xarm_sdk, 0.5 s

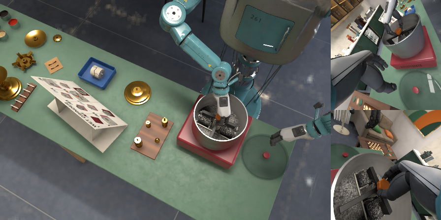R 477 -2 250, 0 -1 -100, 84 54 0, 31, tips 15 23 124, 22 68 125, 4 69 125. L 474 257 283, 0 0 -100, -60 80 0, 56, tips 15 -11 124, 21 -82 125, 4 -82 125. Base. Camera 987 14 1360, -35 -20 -92, -47 88 -2
right.set_servo_cartesian([477.1, -2.0, 249.6, 179.9, 0.4, 122.5])
right.set_gripper_position(271)
right.move_thumb(14.7, 23.0, 124.1)
right.move_index(22.4, 68.0, 124.8)
right.move_middle(4.0, 69.3, 125.2)
left.set_servo_cartesian([474.1, 257.2, 283.5, -179.9, 0.3, -142.9])
left.set_gripper_position(493)
left.move_thumb(14.8, -11.5, 124.2)
left.move_index(20.9, -82.4, 125.2)
left.move_middle(4.0, -81.9, 124.7)
base.move(0.0, 0.0, 0.0)

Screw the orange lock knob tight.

right.set_servo_cartesian([478.3, -1.2, 249.6, 179.9, 0.3, 100.7])
right.set_gripper_position(139)
right.move_thumb(18.5, 58.7, 110.1)
right.move_index(20.5, 46.4, 117.0)
right.move_middle(4.4, 56.1, 120.2)
left.set_servo_cartesian([474.3, 257.5, 283.6, -179.9, 0.3, -142.9])
left.set_gripper_position(491)
left.move_thumb(14.9, -12.0, 124.2)
left.move_index(21.0, -81.8, 125.1)
left.move_middle(4.0, -81.6, 124.7)
